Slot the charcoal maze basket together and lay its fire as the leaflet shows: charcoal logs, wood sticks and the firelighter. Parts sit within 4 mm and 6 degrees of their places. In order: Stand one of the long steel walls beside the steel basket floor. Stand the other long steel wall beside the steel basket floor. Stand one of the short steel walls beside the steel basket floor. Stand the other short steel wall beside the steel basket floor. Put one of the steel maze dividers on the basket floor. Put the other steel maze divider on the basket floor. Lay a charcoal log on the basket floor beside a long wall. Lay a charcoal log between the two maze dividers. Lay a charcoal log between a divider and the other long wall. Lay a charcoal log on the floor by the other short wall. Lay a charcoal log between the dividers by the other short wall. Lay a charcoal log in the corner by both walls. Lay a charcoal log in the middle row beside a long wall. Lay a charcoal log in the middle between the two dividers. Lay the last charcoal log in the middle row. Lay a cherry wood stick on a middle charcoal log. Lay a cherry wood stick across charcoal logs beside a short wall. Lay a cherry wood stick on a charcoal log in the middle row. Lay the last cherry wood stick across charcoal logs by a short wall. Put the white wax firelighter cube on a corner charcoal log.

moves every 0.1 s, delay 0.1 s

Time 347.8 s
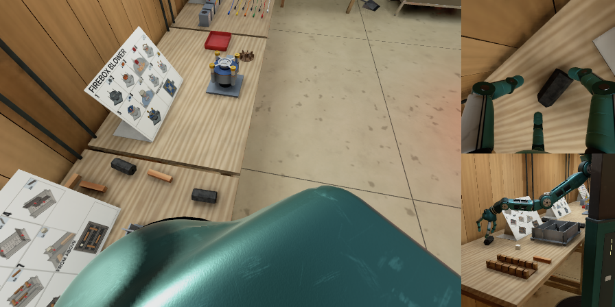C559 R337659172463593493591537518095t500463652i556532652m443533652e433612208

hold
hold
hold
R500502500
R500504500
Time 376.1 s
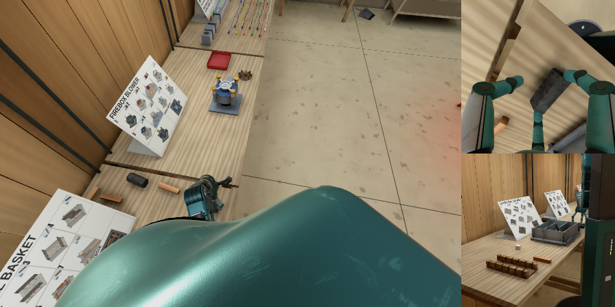C559 R482704313500600500484500401083t500463652i549528653m451528653e497648233

Ri486492499
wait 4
R500499500
R500497500
R500494501
R498490501
R497485501
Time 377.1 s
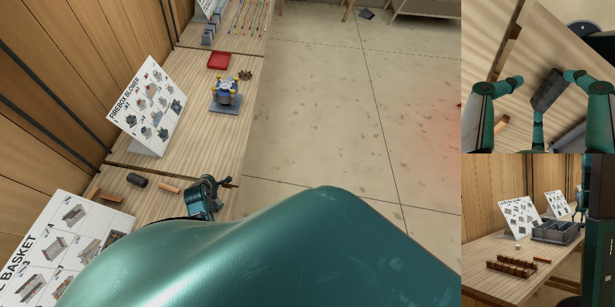C559 R482702313500600500484500401083t500463652i549528653m451528653e497648233

R495478501
R493473502
R491469502
R490469501
R486471498500497500500
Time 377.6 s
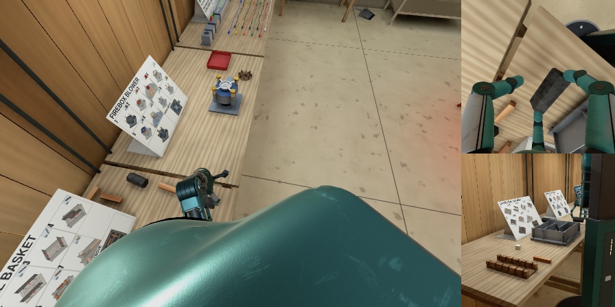C559 R478688314500600500484500401083t500463652i549528653m451528653e496648237

R483476492500495500500
R477483484500491500500
R473489478499488500500
R470493474499486500500
R469495472499485500500
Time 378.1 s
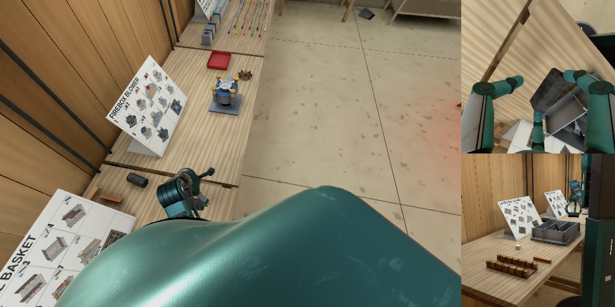C559 R465679306501600500502500400083t500463652i549528653m451528653e497648236

R468496471499484500500
R467497471499484501500
R467497472499485501500
R467496472499485501500
R468496472500484500500
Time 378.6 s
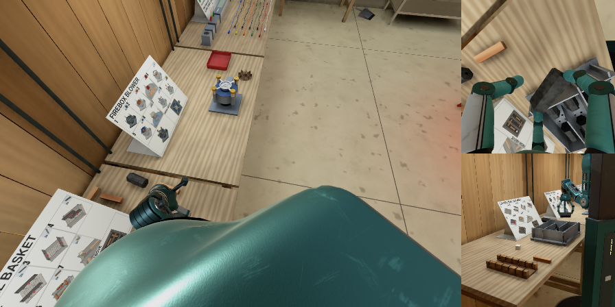C559 R448677291501600500529500404083t500463652i549528653m451528653e499648236

R469497471499484500500
R474498471499484501500
R481498472499484501500
R490499474499484501500
R497500475499484500500
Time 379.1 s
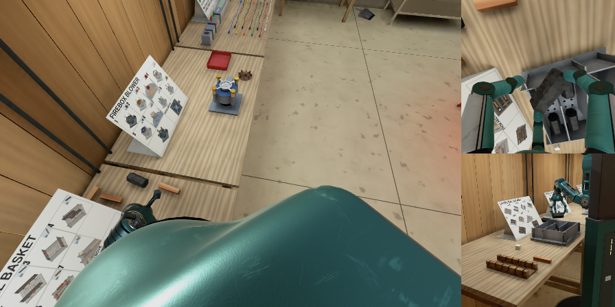C559 R437676276501600501556500417083t500463652i549528653m451528653e500648237

R501500475499484500500
R502500474500484501500
R503501474500484501500
R502500474499484500500
R502500474499484500500
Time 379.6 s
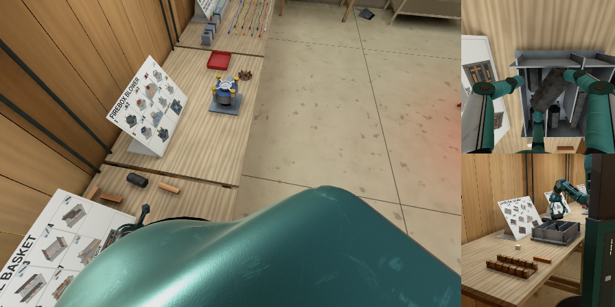C559 R437677263500600501577500437083t500463652i549528653m451528653e508647236

R502501474499484500500
R503501475499484500500
R503500475499484500500
R502500475500484500500
R502501474500485500500
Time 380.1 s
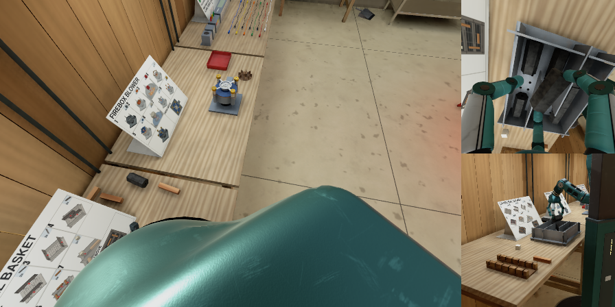C559 R438677249500600501592500462083t500463652i549528653m451528653e515646238

R503502476499487500500
R503503478499489500500
R504504482499492500500
R504504486500495500500
R503503491
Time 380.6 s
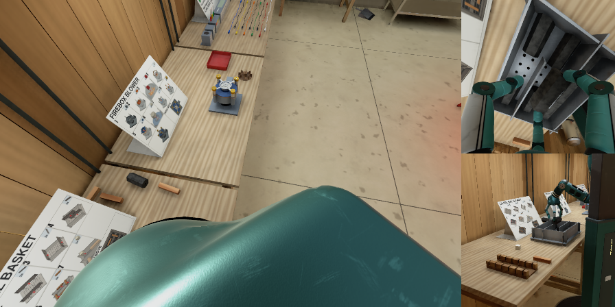C559 R440679239500600501598500479083t500463652i549528653m451528653e518645242

R502502495
hold
hold
hold
R500501499499500500500
R500504497498499500500
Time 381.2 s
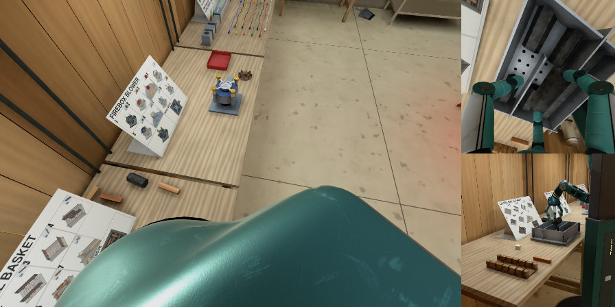C559 R440680237500600500598500479083t500463652i549528653m451528653e519644242

R500509497
R501513498
R501514498
R500514499499500500500
R500511500
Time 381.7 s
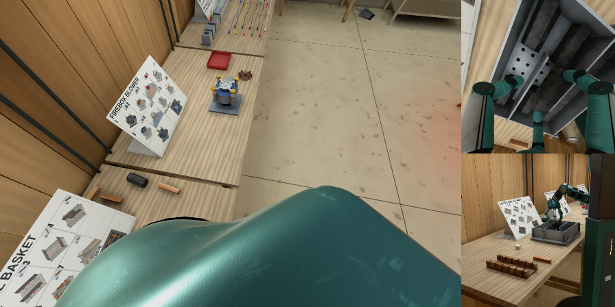C559 R440686236500600499598500480083t500463652i549528653m451528653e521644243

R500507500
R500503500
R500501500
hold
hold
R500500501501500500500
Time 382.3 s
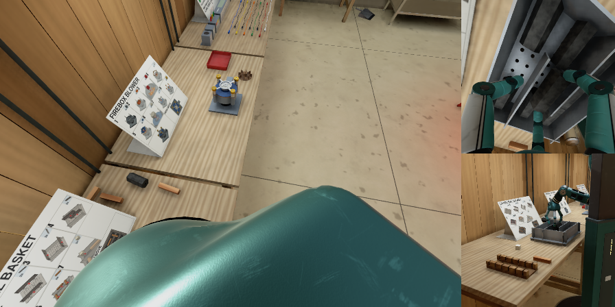C559 R440688236500600498598500480083t500463652i549528653m451528653e522644243

R499500502
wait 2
R500500500
hold
R500500500
R500501500500499500500
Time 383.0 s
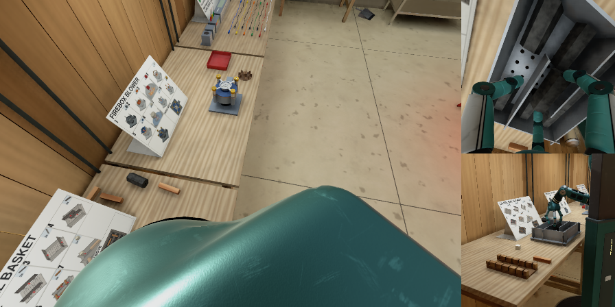C559 R440688237500600499598500480083t500463652i549528653m451528653e522644243

R499502500
R500503500
R500505500
R500507500
R500507500
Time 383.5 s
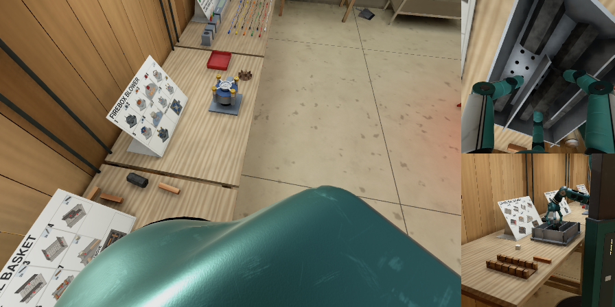C559 R440690237500600499598500481083t500463652i549528653m451528653e522644243

R500507500
R500507500
R500506500
R500504500
R500502500
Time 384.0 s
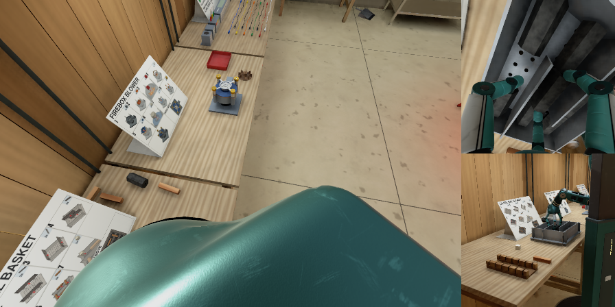C559 R440694237500600499598500481083t500463652i549528653m451528653e523643243

hold
hold
hold
Ri510506500m490506500
Ri513507499m487507499
Ri515509498m485509498
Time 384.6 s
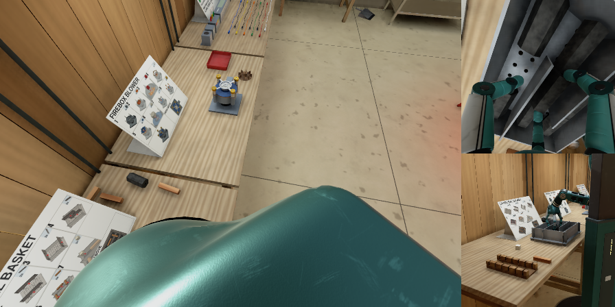C559 R440694237500600499598500481093t500463652i555532653m445532653e523643243

Ri506504499m494504499
Ri498499500m502499500
Ri495497501m505497501
hold
hold
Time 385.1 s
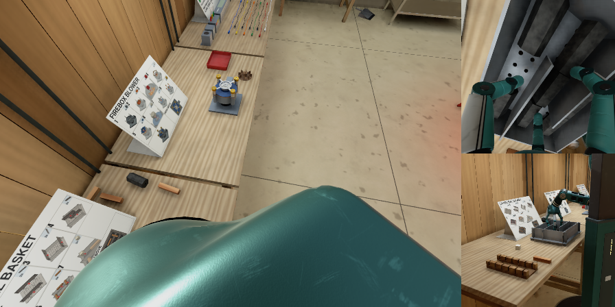C559 R440694237500600499598500481096t500463652i558533653m442533653e523643243

hold
R500497500
R500493500
R500488500
R500483500
R500481500
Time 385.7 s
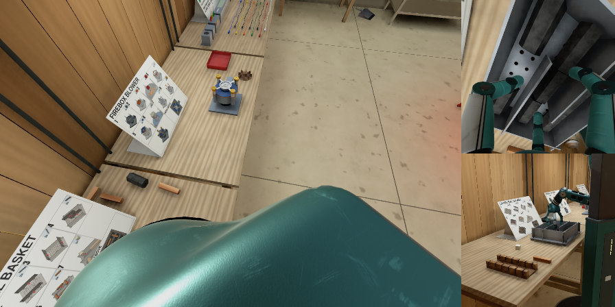C559 R440690237500600499598500481096t500463652i557533653m443533653e522644242

R500481500
R501486500
R500491500
R500495500
hold
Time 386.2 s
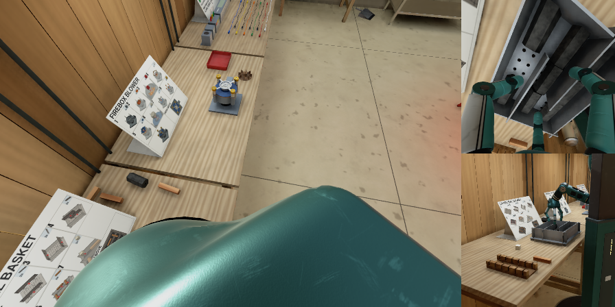C559 R440683237500600499598500481096t500463652i557533653m443533653e520644242

hold
hold
R503500499500500499500
R508501498499500497500
R516501497499500494500
R524501496499501492500
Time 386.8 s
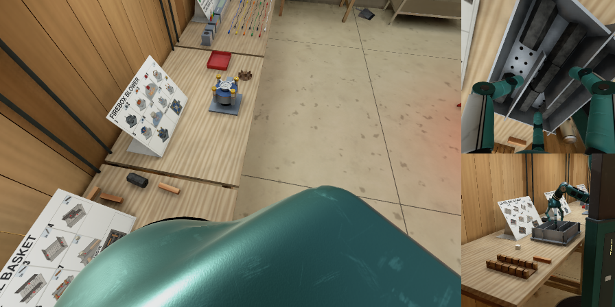C559 R444683236504600498598496481096t500463652i557533653m443533653e521644243

R529501494498501490500
R530501494498501489500
R527502494498500490500
R523505495499500492500
R515510497
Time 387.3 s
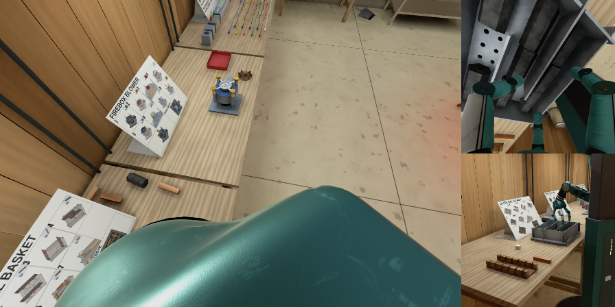C559 R458684233520598495596479480096t500463652i557533653m443533653e525642245

R508513499499500498500
R505514499
R503513499
R503511499
R502509500
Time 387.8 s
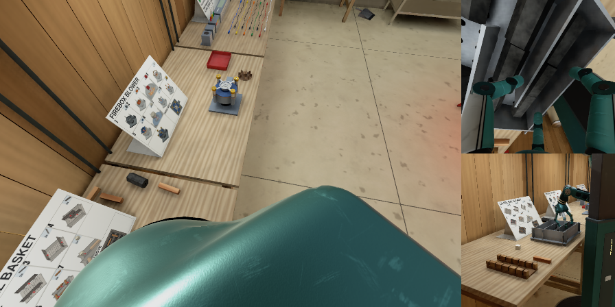C559 R461691232522597494595477480096t500463652i557533653m443533653e529641247

R501507500
R500504500
R501502499
hold
R500500500
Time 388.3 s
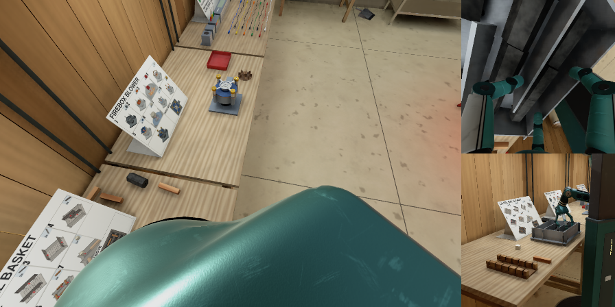C559 R462693232522597495595477480096t500463652i557533653m443533653e530640247

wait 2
R500502500
R500505500
R501506500
R500504500
R499503500
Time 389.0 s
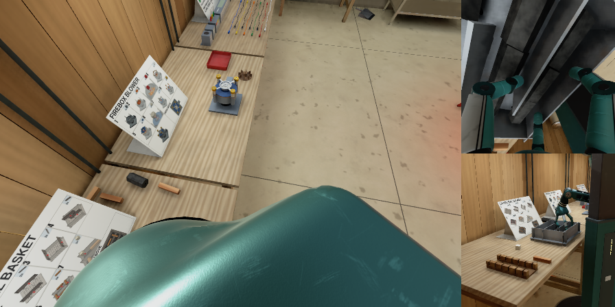C559 R462695232522597494595477480096t500463652i557533653m443533653e530640247

hold
R498500500
R498499501
hold
R499500500
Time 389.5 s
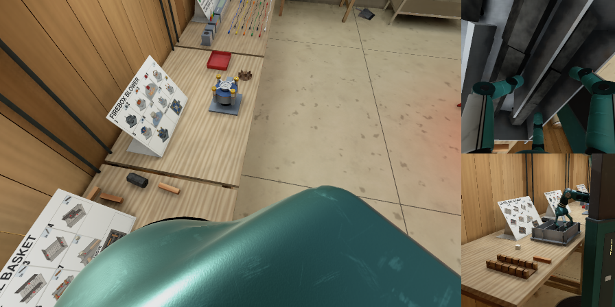C559 R461695233522597494595477480096t500463652i557533653m443533653e529640247

hold
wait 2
R499500500
R498500501
R498500501t500501500
R498500500
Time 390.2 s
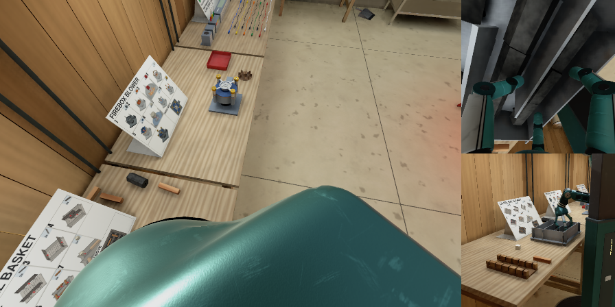C559 R460695233522597494595477480096t500464652i557533653m443533653e529641246

R498500500
Rt500499501
Rt500498501
Rt500496501
Rt500495500
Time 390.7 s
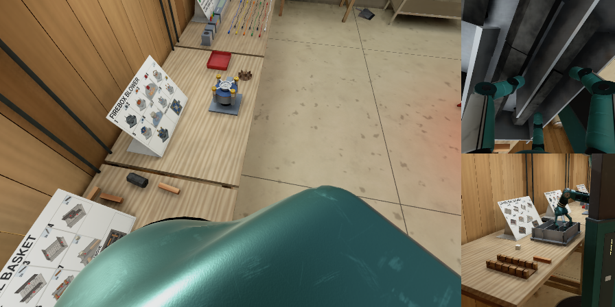C559 R460695233522597494595477480095t500464653i557533653m443533653e528641246

Rt500495500
Rt500496499
Rt500499499
Rt500502499
Rt500506500
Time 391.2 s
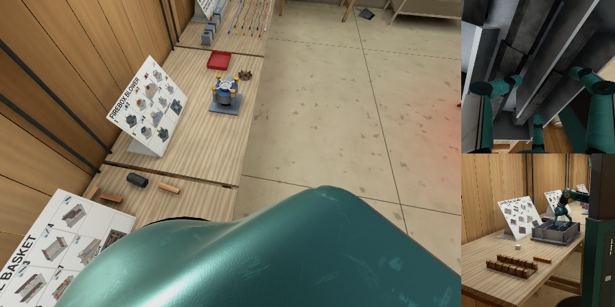C559 R460695233522597494595477480098t500461652i557533653m443533653e528641246

Rt500504501
R500499500t500501501
R500498500
R501495500
R502491500t500499500
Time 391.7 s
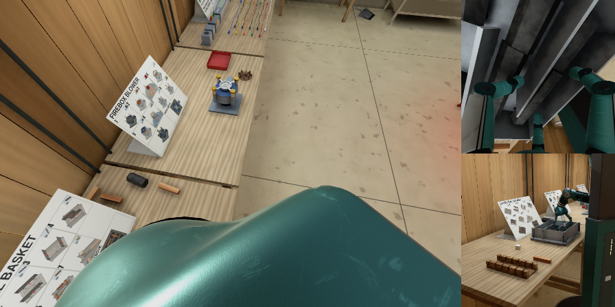C559 R460694233522597494595478480096t500464653i557533653m443533653e528641246

R501485500
R499478500
R497476501502501501500
R495479503504502502500
R491485507507504503500
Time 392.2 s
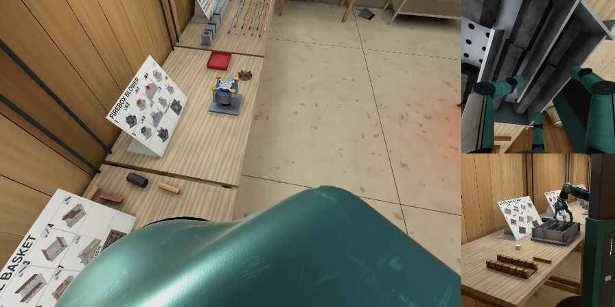C559 R459684233520598497596480479096t500463653i557533653m443533653e526642247

R488491511511505505500
R486495513513506506500
R486496513513506507500
R485496513513506507500
R485497513513506507500
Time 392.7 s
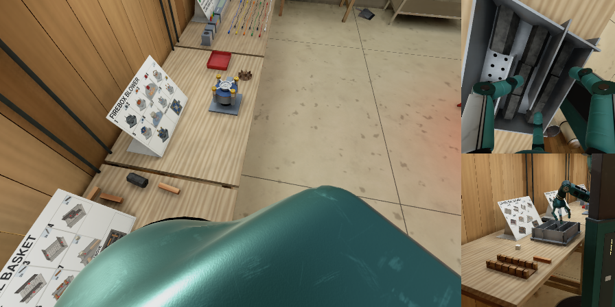C559 R452681240510598516594496466096t500463653i557533653m443533653e520643250

R485497514513507507500
R486496514513507507500
R486496513513506506500
R486498512512505506500
R489503509510504505500
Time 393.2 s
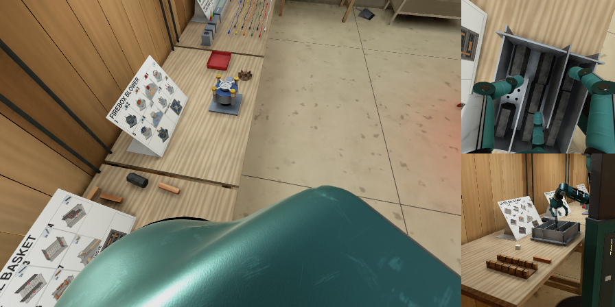C559 R444679248502593538589515457096t500463653i557533653m443533653e515645249

R492509506506503503500
R495514503503501502500
R497515501
R499514500500500500500
R499511500
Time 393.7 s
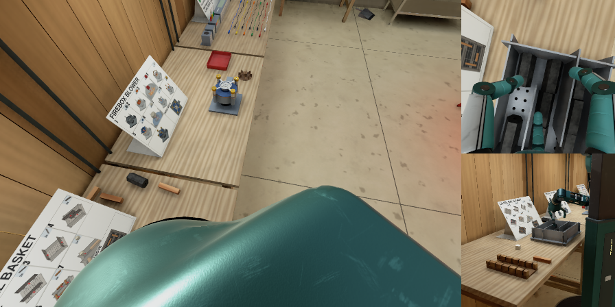C559 R442685250500590543587521455096t500463653i557533653m443533653e514645249

R499508500
R499505500
R500503501
hold
R500500500
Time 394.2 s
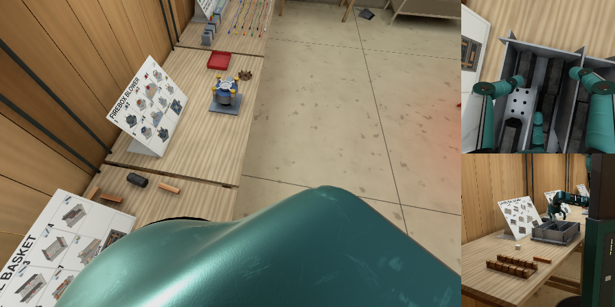C559 R441688250501590543587521455096t500463653i557533653m443533653e514645249

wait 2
R499501500
R498503501
R499504502
R500504502
R500504501
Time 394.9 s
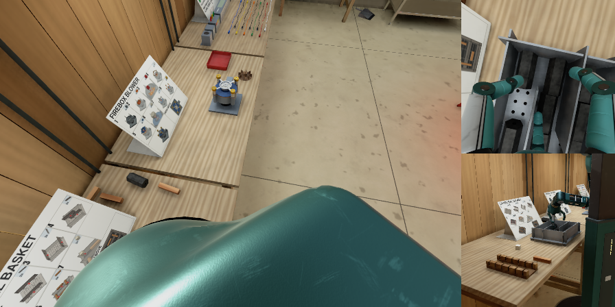C559 R441689251501590543587521455096t500463653i557533653m443533653e514645249

R500503500
hold
R501500500
R502500500
Rm501499500
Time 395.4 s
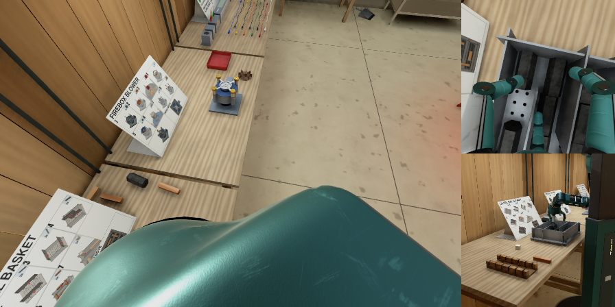C559 R441690251501590543587521455096t500463653i557533653m443533653e514645249

Rm501499499
Rm502499499
Rm500500499
Rm499500500
hold
R501500500
hold
R502500500
Rm500500501
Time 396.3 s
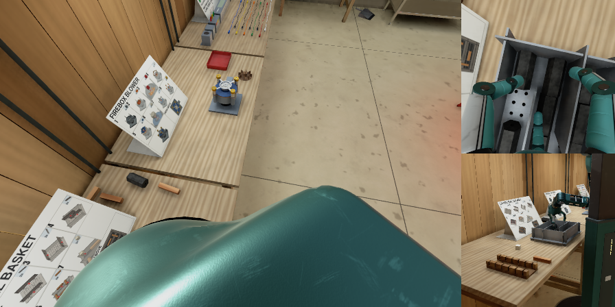C559 R442690251501590543587521455095t500463653i557533653m444533652e515645249

Rm499500501
hold
hold
R500498500m498501500
R499495500m498501499
R499490500
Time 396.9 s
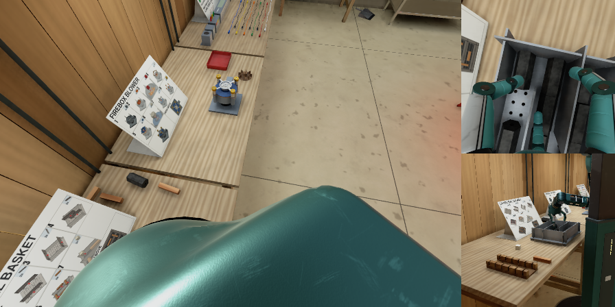C559 R442689250501590543587521455096t500463653i557533653m443533653e515645249

R500486500m500500499
R501481501
R502478503m501499500
R502481504
R501487504
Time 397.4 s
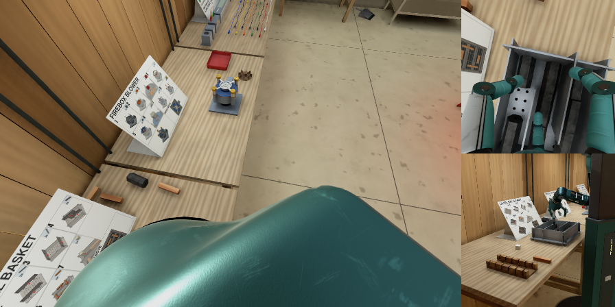C559 R442680251500590543587521455096t500463652i557533653m443533652e514645249

R500493502
hold
hold
hold
R499500504500501500500
R497500508500503501500
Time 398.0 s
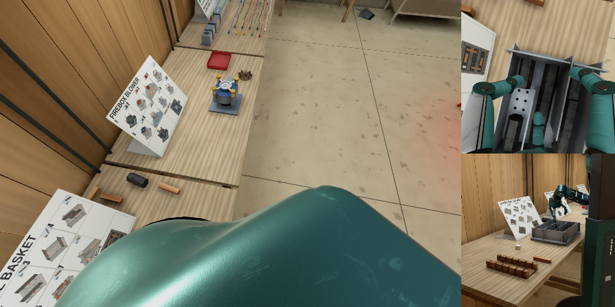C559 R442678252501590543587521455096t500463652i557533653m443533652e514645248

R495499515499506501500
R493499522499509501500
R490499529498512501500
R487499535498514501500
R486499538498516502500
